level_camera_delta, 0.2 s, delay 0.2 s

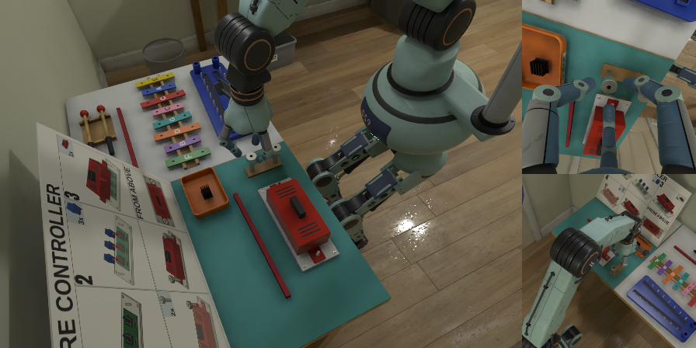R -30 537 461, 0 100 0, 98 0 20, 40, tips 0 -28 146, 24 14 147, -24 14 146. Camera 1420, -1 81 59, 100 1 0

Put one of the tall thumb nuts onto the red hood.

R500506500500500500501t500500500i501500500m500500500
